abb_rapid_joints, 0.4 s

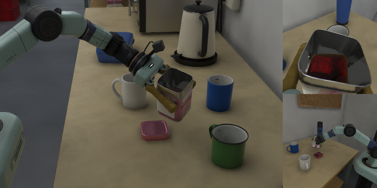R joints 60 51 73 -79 52 -47, 140 -492 138, -47 -75 -47, -71 64 -30, 82. Torso joints 681. Camera -677 -317 570, 88 -8 -46, -9 -100 0
MoveAbsJ [60.4,51.3,73.0,-78.7,52.2,-47.0], vmax, fine, tool0;
g_MoveTo 81.6;
Set_torso [680.5];

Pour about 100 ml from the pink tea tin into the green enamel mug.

MoveAbsJ [69.9,52.1,65.2,-71.8,28.7,-54.8], vmax, fine, tool0;
g_MoveTo 66.0;
